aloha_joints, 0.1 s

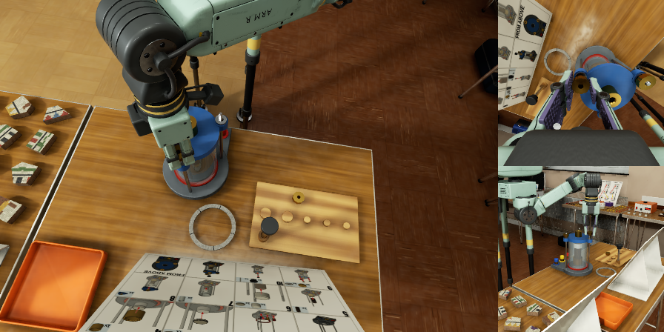R joints -65 117 75 109 60 93 -168, 652 22 1000, 0 0 -100, -87 -49 0, 27. Torso joints 613. Base. Camera 883 134 1457, -43 4 -90, -8 99 8
[-1.131, 2.048, 1.315, 1.901, 1.041, 1.630, -2.929, 0.23, 0.613, 0.000, 0.000, 0.000]

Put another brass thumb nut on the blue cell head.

[-1.132, 2.043, 1.321, 1.912, 1.046, 1.621, -2.934, 0.15, 0.613, 0.000, 0.000, 0.000]
